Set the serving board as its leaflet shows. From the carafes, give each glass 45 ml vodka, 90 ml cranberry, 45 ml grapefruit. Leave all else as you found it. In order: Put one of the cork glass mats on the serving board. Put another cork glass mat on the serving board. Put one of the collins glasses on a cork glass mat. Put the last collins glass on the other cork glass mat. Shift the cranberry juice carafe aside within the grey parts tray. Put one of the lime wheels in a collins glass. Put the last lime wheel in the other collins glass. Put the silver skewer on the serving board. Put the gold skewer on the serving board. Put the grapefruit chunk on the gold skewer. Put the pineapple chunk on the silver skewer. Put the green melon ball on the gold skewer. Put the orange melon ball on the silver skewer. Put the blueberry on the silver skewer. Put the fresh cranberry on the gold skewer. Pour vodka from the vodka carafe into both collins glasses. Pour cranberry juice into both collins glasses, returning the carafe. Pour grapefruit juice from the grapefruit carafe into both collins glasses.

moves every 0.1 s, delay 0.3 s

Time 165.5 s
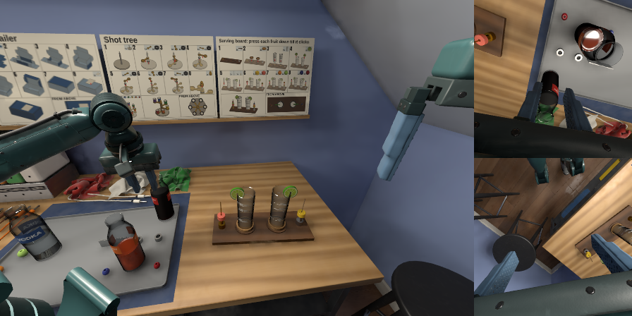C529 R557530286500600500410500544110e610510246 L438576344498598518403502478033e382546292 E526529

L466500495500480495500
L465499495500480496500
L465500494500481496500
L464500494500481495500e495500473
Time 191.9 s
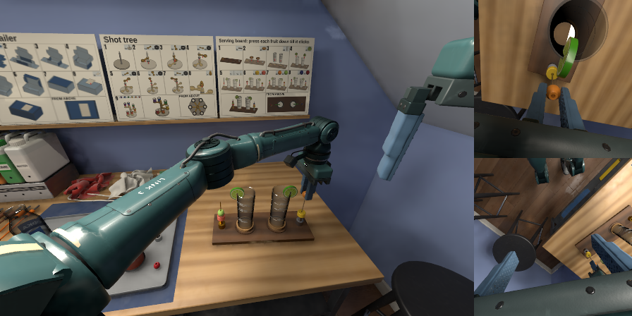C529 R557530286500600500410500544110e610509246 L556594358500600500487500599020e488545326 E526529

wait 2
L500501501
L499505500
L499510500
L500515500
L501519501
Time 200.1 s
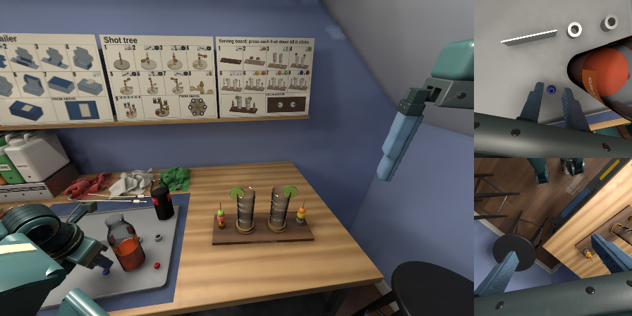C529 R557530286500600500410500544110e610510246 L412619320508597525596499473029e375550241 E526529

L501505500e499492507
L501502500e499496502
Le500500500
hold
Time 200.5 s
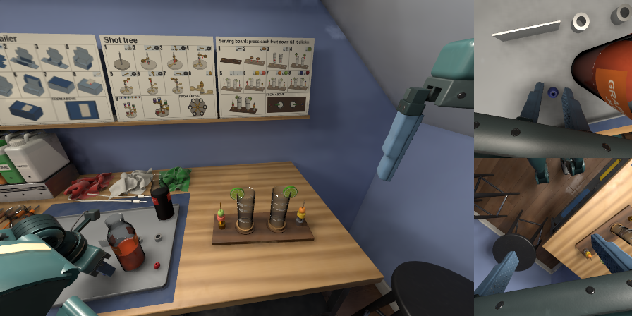C529 R557530286500600500410500544110e610510246 L412625319508597524596499473029e375545244 E526529

L500500500500500500479
L500500500
hold
hold
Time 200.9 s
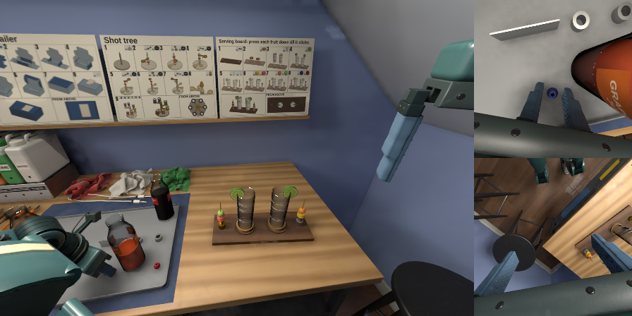C529 R557531286500600500410500544110e611510246 L412626319508597524596499473029e374544245 E526529

hold
hold
L500499500
L500493500
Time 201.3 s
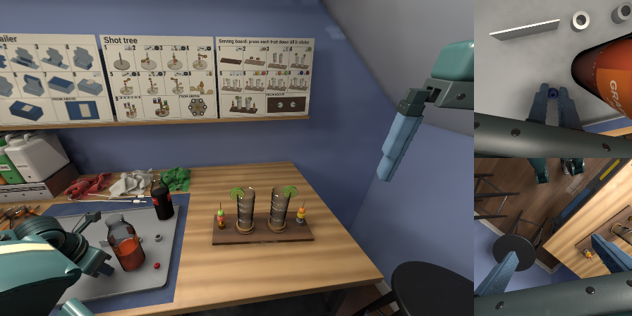C529 R557530286500600500410500544110e611510246 L412626319508597524596499473015e374544245 E526529

L501486500
L501485500
L500488500
L500492501
L500494501
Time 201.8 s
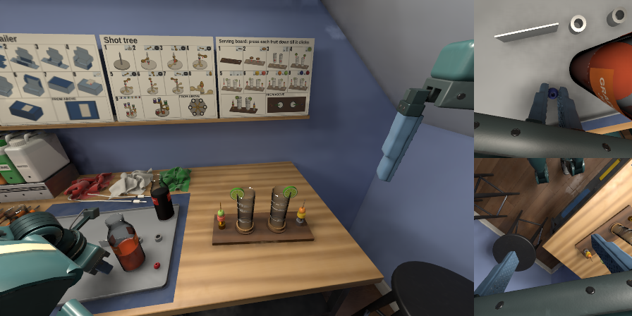C529 R557530286500600500410500544110e611510246 L412622319508597525596499473015e375544244 E526529

hold
L500499500
hold
hold
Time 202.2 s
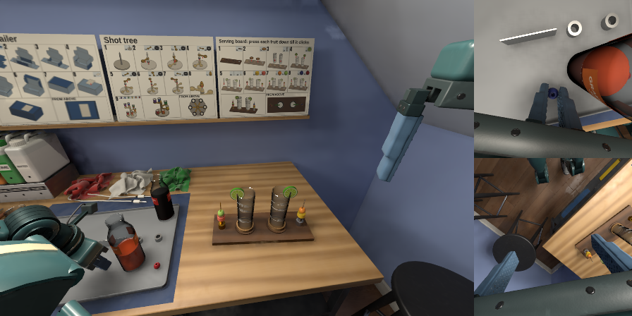C529 R557530286500600500410500544110e611510246 L412619319508597525596499473015e375543243 E526529

L500485499e502501494
L501469499500499500500e503500490
L501455500500498500500e503496490
L500447502e502495493
L500443501500499500500e502498497
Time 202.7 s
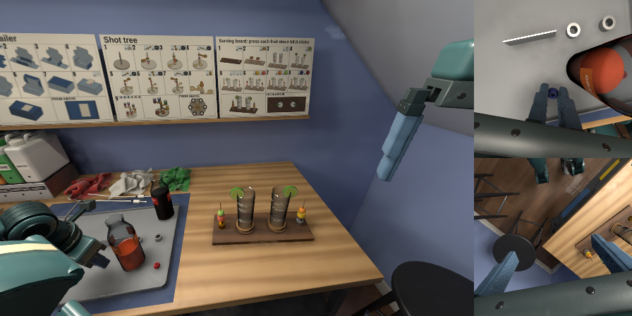C529 R557530286500600500410500544110e611509246 L412615319508597525596499473015e375542242 E526529

L501444500499498500500e499500500
L505445502499497500500e497497511
L511448505499497500500e495495522
L525456509500495500500
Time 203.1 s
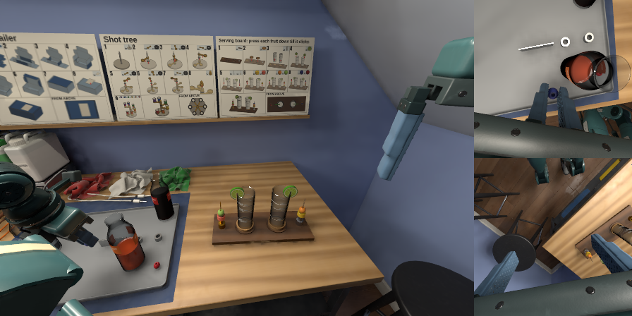C529 R557530286500600500410500544110e610509246 L412593319507597525597500475015e376541238 E526529

L538467511500493500500
L549482514499493500500
L554494516499493499500
L555500516500493499500
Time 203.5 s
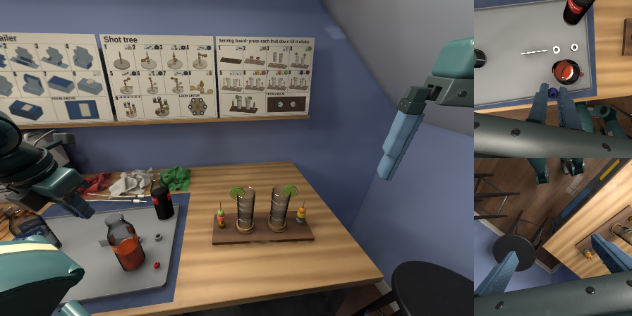C529 R557530286500600500410500544110e610509246 L419573322505597525598500481015e375539246 E526529

L554501514500493500500
L554501514500492500500
L554500515500492499500e545526584
L554500516500492499500e552521573
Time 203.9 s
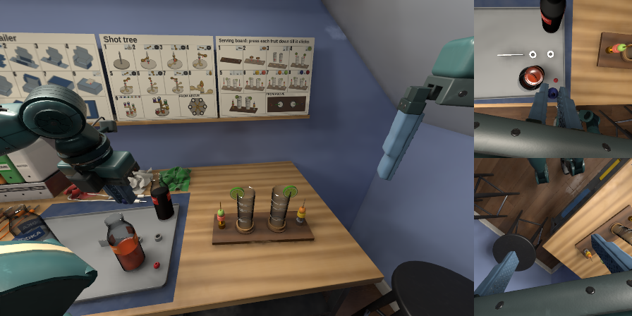C529 R557530286500600500410500544110e610509246 L441570327502597525600500492015e376538275 E526529

L554500516500493500500e556510561
L553501516500493500500e553498548
Re500501500 L553501515500493500500e548486536
L553500515500493499500e545478528
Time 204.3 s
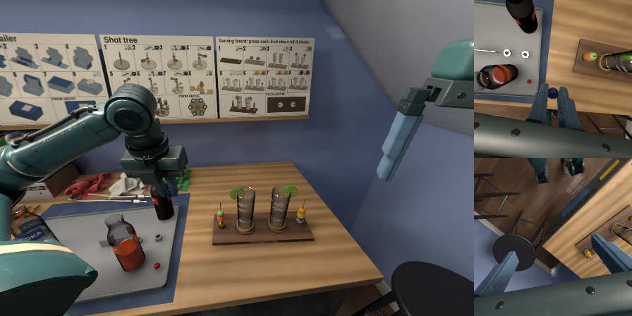C529 R557530286500600500410500544110e610509246 L463570334500597524600499503015e393548309 E526529

L554499514500493499500e545473523
L554499515500493499500e546471518
L554499515501493500500e549470514
L555499515501493500500e550469509
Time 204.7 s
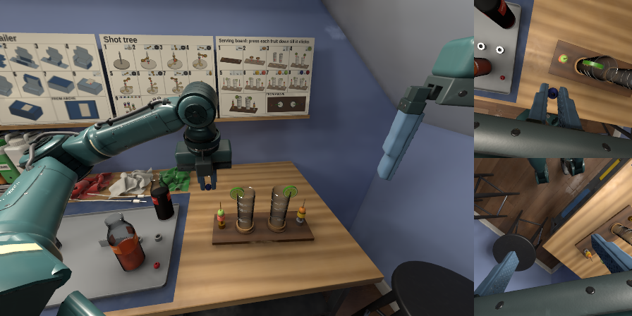C529 R557530286500600500410500544110e610510246 L485570340497597523599500513015e414544326 E526529

L556500515501492499500e552476506
L556500516501492499500
L555500516500493499500
L554501516500493499500
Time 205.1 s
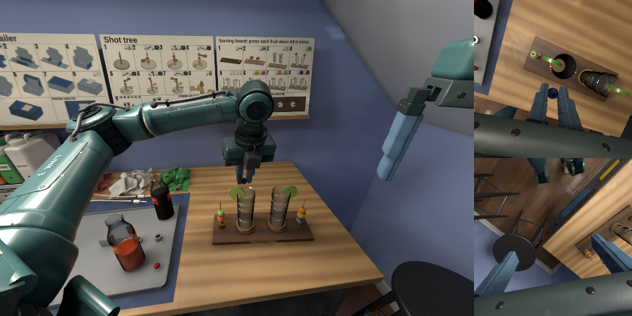C529 R557530286500600500410500544110e610509246 L508570346493597524597501524015e435531332 E526529

L554502515500493499500
L554504515501493499500
L553508515501493499500
L546521514501494499500
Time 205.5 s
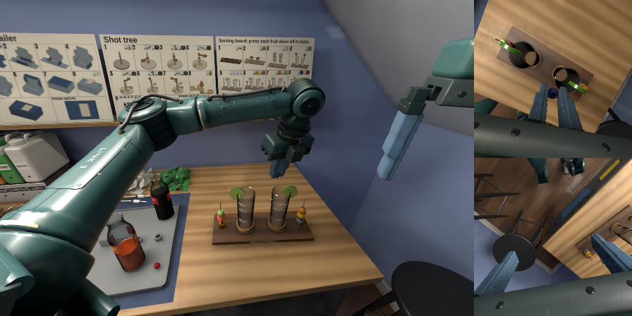C529 R557530286500600500410500544110e610510246 L531570352491597523594501535015e459528333 E526529

L536535510500494499500
L521543507501495499500
L508542504e507518499
L501534502500499499500
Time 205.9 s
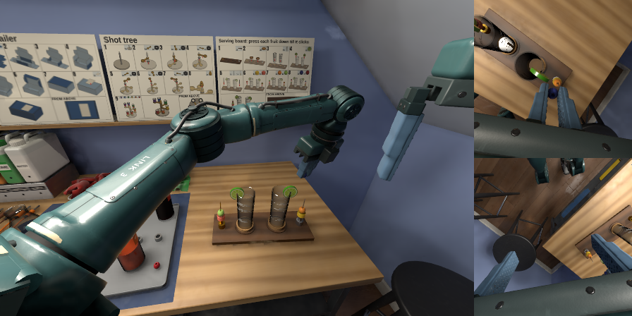C529 R557530286500600500410500544110e610510246 L551575358488597523590501544015e483530327 E526529

L500523501499499499500
L500514500
L500509500
L500505500
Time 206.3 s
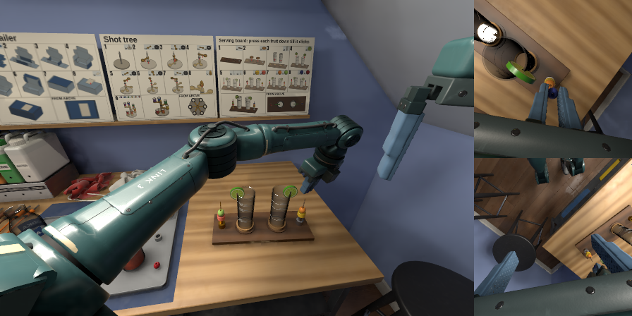C529 R557530286500600500410500544110e610509246 L555590359488597523588500548015e490538325 E526529

hold
hold
hold
L500500498
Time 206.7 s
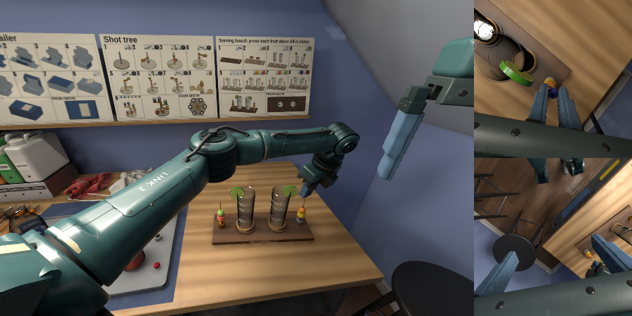C529 R557530286500600500410500544110e610509246 L555594359488597523588499548015e490540325 E526529

L500501497
hold
hold
L500500500
hold
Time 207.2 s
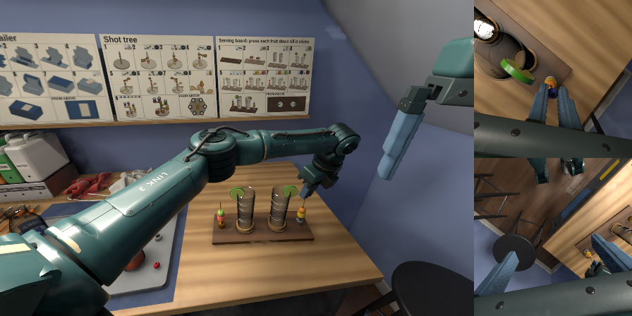C529 R557530286500600500410500544110e610509246 L555594358488597523588499548015e489540325 E526529

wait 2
L500501499
L500505499
L500509500
L500514500
L500518500
L500520500
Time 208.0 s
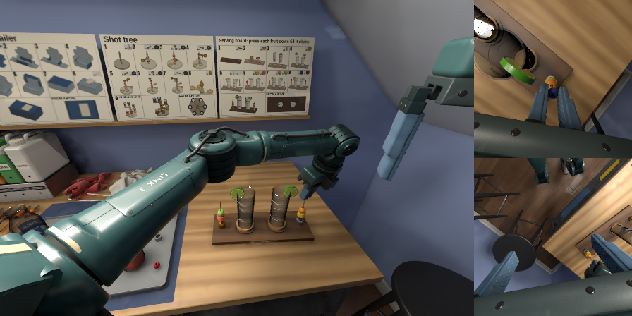C529 R557530286500600500410500544110e610509246 L555595358488597523588499548015e489541325 E526529

L499519500
L499514500
L500508500
hold
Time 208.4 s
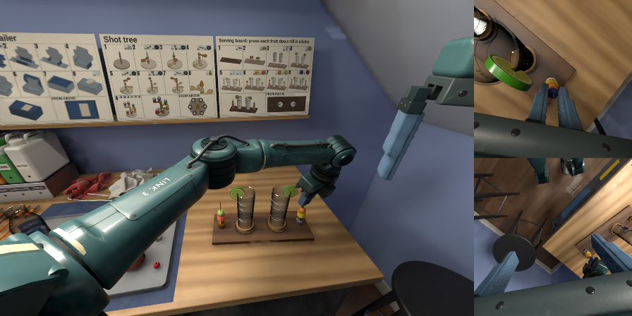C529 R557530286500600500410500544110e610509246 L555604358488597522588500548015e489545325 E526529

L500504499
hold
hold
L500500500
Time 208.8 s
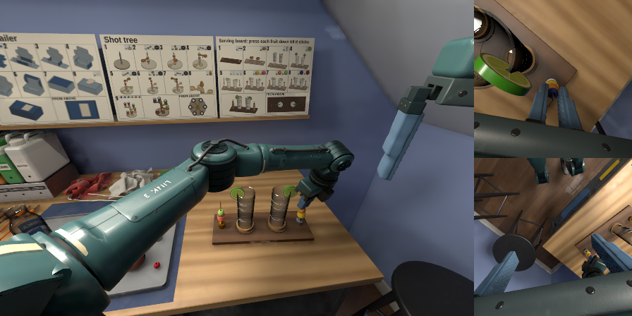C529 R557530286500600500410500544110e610510246 L555605358488597523588499548015e489546326 E526529

L500496500
hold
L500497499
hold
hold
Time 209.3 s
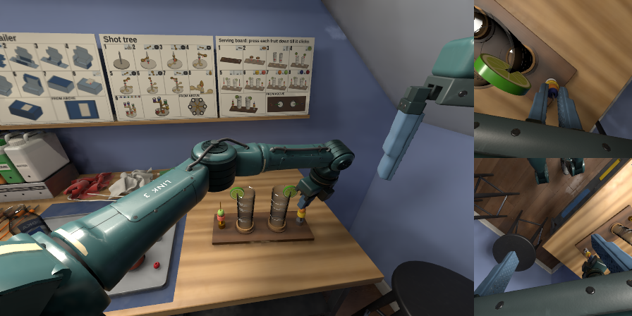C529 R557530286500600500410500544110e610509246 L555604358488597523588499548015e489546325 E526529

hold
L500503500
L500506500
hold
L500503500500499500515
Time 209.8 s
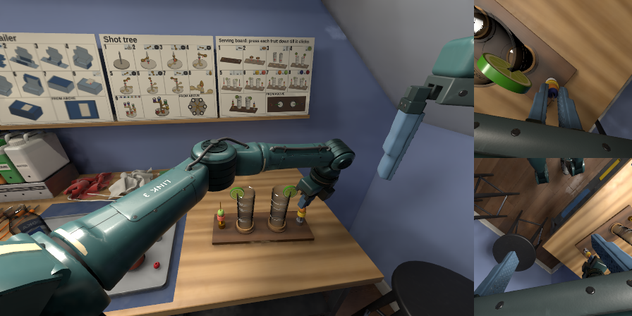C529 R557530286500600500410500544110e610509246 L555604358488597523588499548015e489546325 E526529

L499503500500499500513
hold
hold
hold
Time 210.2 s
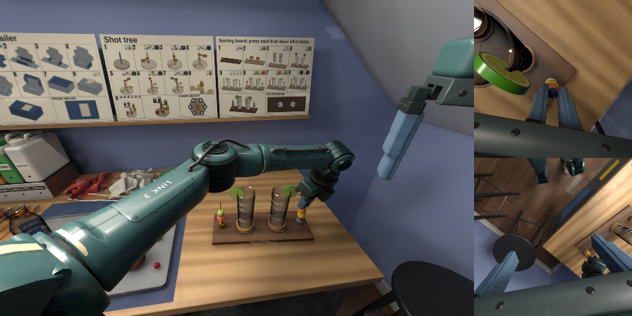C529 R557530286500600500410500544110e610509246 L555605358488597523587499549019e490546325 E526529

hold
L501485501
L501468501500498500500
L501454500500496499500e502474498
L500449499499496499500e502472497
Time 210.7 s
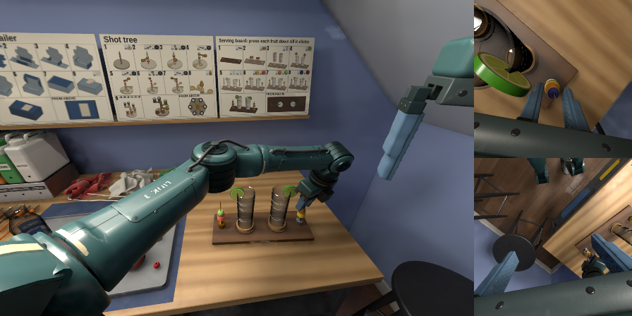C529 R557530286500600500410500544110e610509246 L555605358488597523587499549028e489547325 E526529

L500445498499496500500e502471493
L498444495499495500500
L490445493500492499500
L479450491499489499500
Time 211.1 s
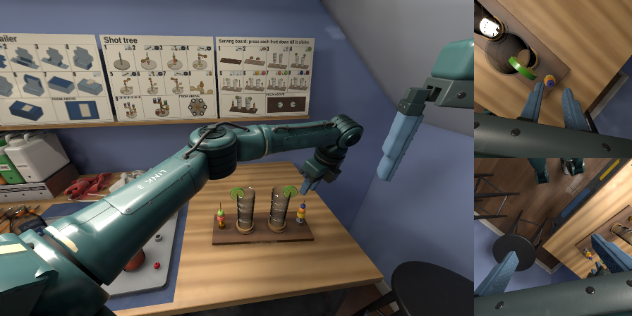C529 R557530286500600500410500544110e610510246 L555587358488597521585499553028e490538325 E526529

L464466488499486498500e463477512
L453482486499484498500e449474514
L446494484498482499500e442479513
L445498483497481499500e443483508
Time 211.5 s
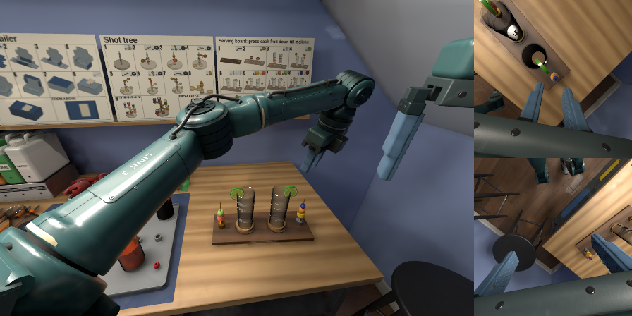C529 R557530286500600500410500544110e610510246 L549564355487597519577498563028e487527324 E526529

L445499483498482499500e443486504
L444499483498482499500e444491501
L444500482498482499500e445497500
L444502483498481499500e446501497
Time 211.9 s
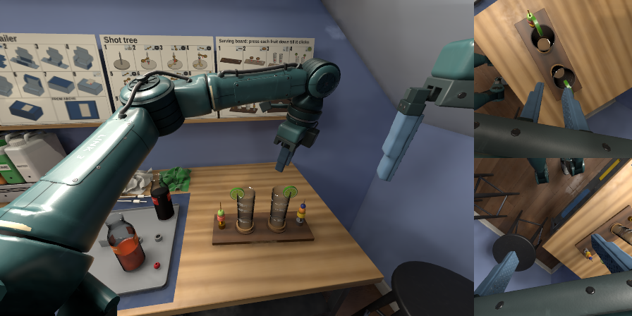C529 R557530286500600500410500544110e610510246 L528561348486598514559497581028e465518329 E526529

L443501484498481500500e447509496
L442501484498482501500e447511492
L442502484498482501500
L442504484498481500500
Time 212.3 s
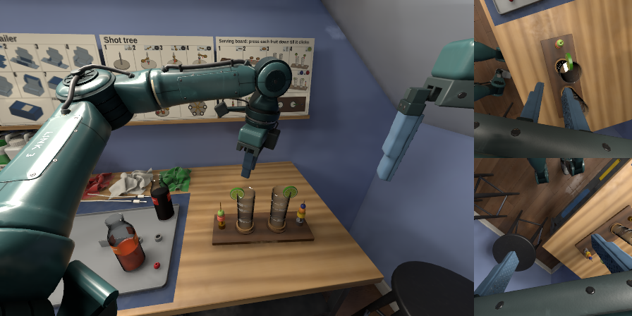C529 R557530286500600500410500544110e610510246 L505561341485598509536497593028e442516329 E526529

L444510483498480501500
L449519482498480501500
L458533485498481502500
L467544488498481502500
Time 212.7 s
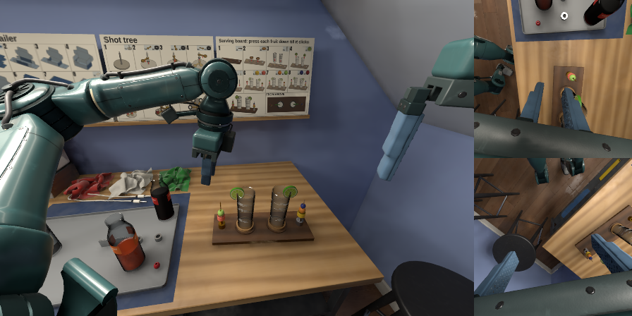C529 R557530286500600500410500544110e610510246 L481562335483599503510499599028e420521324 E526529

L472549490499481502500
L474550491499482502500
L474550491499482503500e478519483
L474550491499482503500
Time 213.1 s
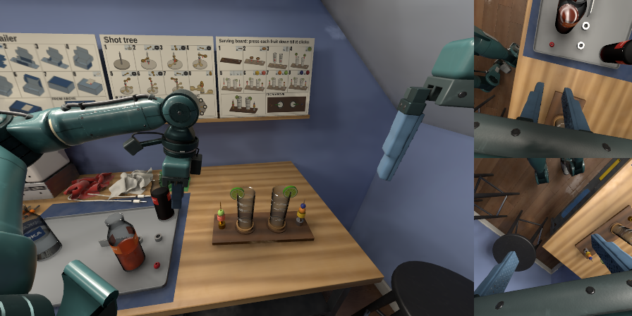C529 R557530286500600500410500544110e610510246 L465576329482598496483501598028e403530317 E526529

L475549492500482503500
L475547493500483502500
L478540494500486502500
L482532495500489502500
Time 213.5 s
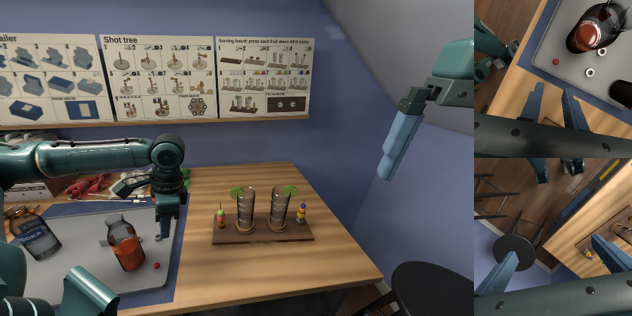C529 R557530286500600500410500544110e610510246 L454597326480597490458501591028e394539310 E526529

L489523496500493501500
L494517497500496501500
L498512499
L500508499
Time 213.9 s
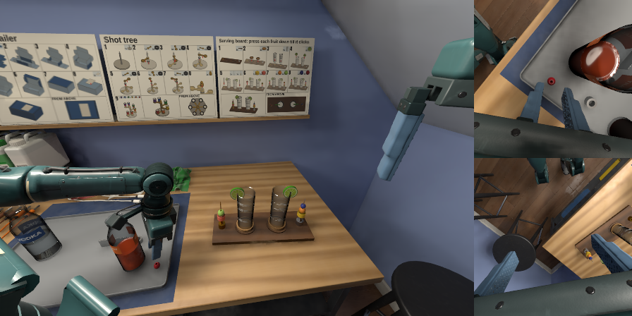C529 R557530286500600500410500544110e610510246 L445613323479597485441499581028e388545304 E526529

hold
L500501500
hold
hold
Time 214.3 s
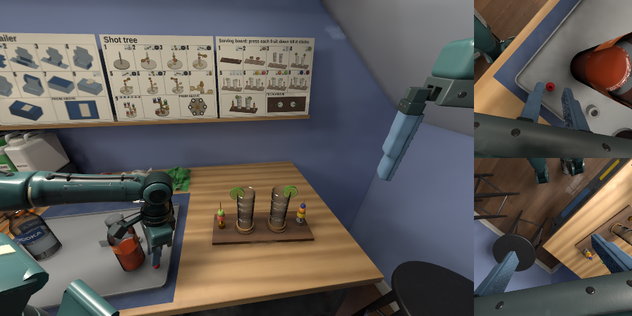C529 R557530286500600500410500544110e610510246 L444617323479597485439499579028e388546303 E526529

L500509498
L500518497
L500519498
L500514499
L500510500
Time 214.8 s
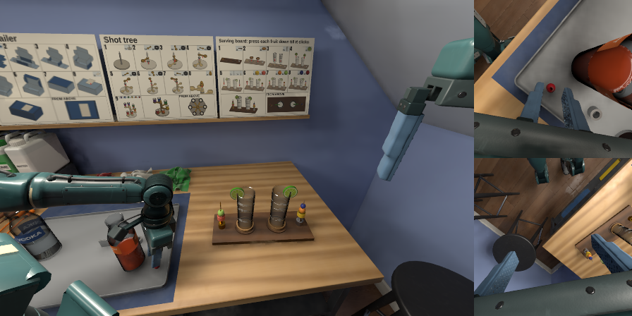C529 R557530286500600500410500544110e610510246 L444620322479597485439499580028e388546304 E526529

L500507500
L500503501
hold
hold
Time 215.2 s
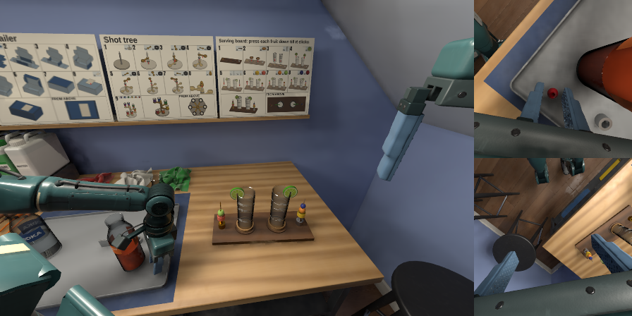C529 R557530286500600500410500544110e610510246 L444626322479597485440499580028e389547305 E526529

L500500500500500500479
hold
hold
hold
L500499500
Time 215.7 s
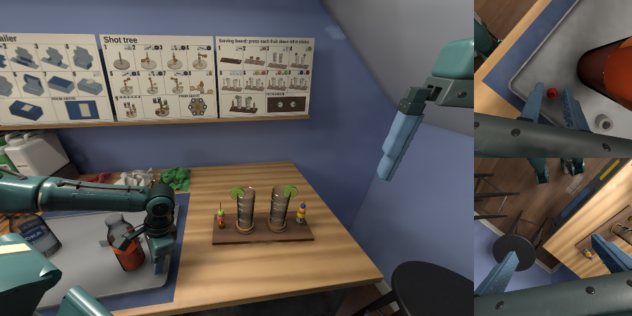C529 R557530286500600500410500544110e610510246 L444626322479597485439499580027e390547305 E526529

L501493500
L501486499
L501485499
L500488500
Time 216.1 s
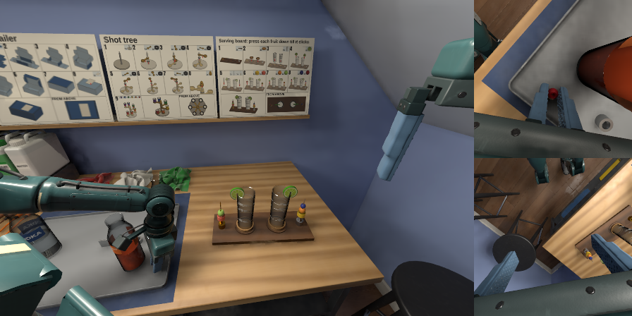C529 R557530286500600500410500544110e610510246 L444626322479597485439499580015e390547305 E526529

L500492501
L500495501
L500497500
hold
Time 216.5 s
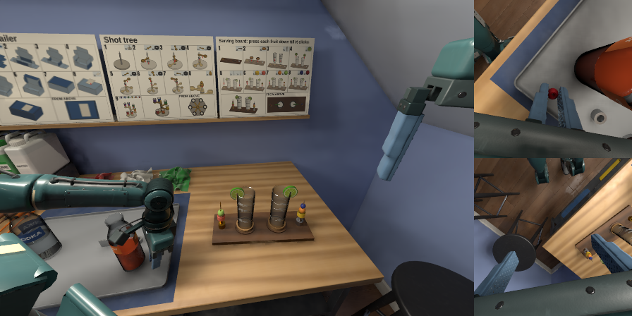C529 R557530286500600500410500544110e610510246 L444621322479597485439499580015e389547304 E526529

hold
hold
L504496503500496499500
L508490507501491499500
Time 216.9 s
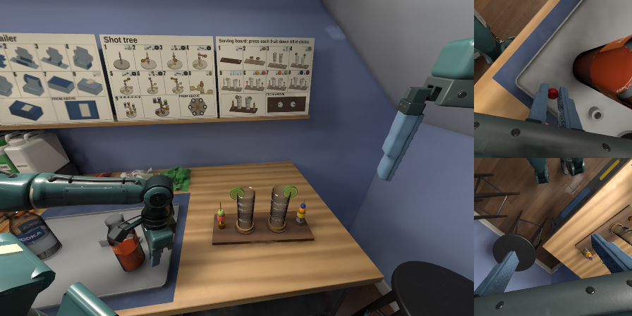C529 R557530286500600500410500544110e610510246 L445619322479597485439499580015e388547304 E526529

L513487510502486499500
L516486512502483499500e509493510
L517486513502481499500e509491510
L518486513502481499500
